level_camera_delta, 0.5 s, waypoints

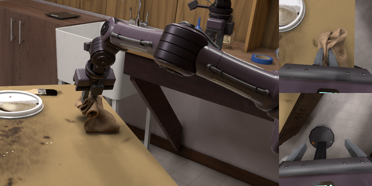R 258 327 1282, 0 100 0, 38 0 92, 110. L -105 490 1241, -19 87 46, 92 0 38, 13. Camera 1492, 4 34 94, 99 -11 0

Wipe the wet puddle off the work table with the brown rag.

R500500500 L494498531500500500494
